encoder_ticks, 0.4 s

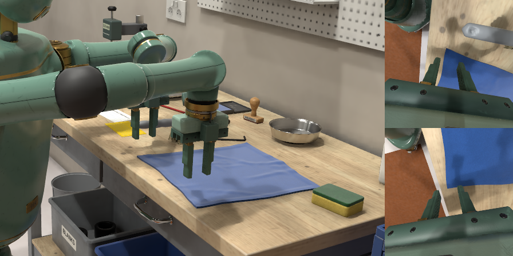R joints 119 14 -99 78 -107 107 -107, 558 -46 979, 0 0 -100, 71 71 0, 36. L joints 105 48 -77 133 145 -125 85, 375 176 970, 0 1 -100, 71 71 0, 36. Torso joints 230. Camera 786 -1235 1459, -19 93 -31, 97 22 5
3402,2205,917,2932,825,3267,832,36,3248,2595,1173,3566,3702,630,3018,36,230

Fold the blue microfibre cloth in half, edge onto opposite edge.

3374,2207,919,2933,808,3242,920,36,3199,2580,1197,3574,3683,613,2971,36,229
